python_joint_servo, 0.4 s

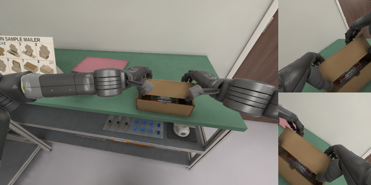R joints 103 53 -88 127 39 -62 80, 539 -118 129, 37 22 -90, 90 14 41, 69, tips 15 7 125, 21 91 126, 4 91 125, -13 88 122, -27 90 109. L joints 104 43 -90 122 38 -63 82, 545 50 130, 36 -25 -90, -89 21 -41, 69, tips 16 -7 125, 21 -91 126, 4 -91 126, -13 -88 122, -27 -87 110. Torso joints 181. Base. Head 9 34. Camera 164 13 447, 71 13 -69, 15 -99 -3
right.servo_j([1.806, 0.928, -1.542, 2.209, 0.674, -1.087, 1.392])
right.gripper.move(0.069)
right.move_thumb(0.015, 0.007, 0.125)
right.move_index(0.021, 0.091, 0.126)
right.move_middle(0.004, 0.091, 0.125)
right.move_ring(-0.013, 0.088, 0.122)
right.move_little(-0.027, 0.090, 0.109)
left.servo_j([1.821, 0.742, -1.563, 2.130, 0.659, -1.091, 1.430])
left.gripper.move(0.069)
left.move_thumb(0.016, -0.007, 0.125)
left.move_index(0.021, -0.091, 0.126)
left.move_middle(0.004, -0.091, 0.126)
left.move_ring(-0.013, -0.088, 0.122)
left.move_little(-0.027, -0.087, 0.110)
torso.move(0.181)
base.move(0.000, 0.000, 0.000)
head.move(0.157, 0.592)

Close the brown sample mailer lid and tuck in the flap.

right.servo_j([1.804, 0.925, -1.568, 2.216, 0.696, -1.092, 1.388])
right.gripper.move(0.065)
right.move_thumb(0.015, 0.008, 0.125)
right.move_index(0.021, 0.089, 0.126)
right.move_middle(0.004, 0.089, 0.125)
right.move_ring(-0.013, 0.087, 0.122)
right.move_little(-0.027, 0.089, 0.109)
left.servo_j([1.809, 0.739, -1.574, 2.133, 0.693, -1.101, 1.417])
left.gripper.move(0.064)
left.move_thumb(0.016, -0.010, 0.125)
left.move_index(0.021, -0.088, 0.126)
left.move_middle(0.004, -0.089, 0.126)
left.move_ring(-0.013, -0.087, 0.122)
left.move_little(-0.028, -0.088, 0.109)
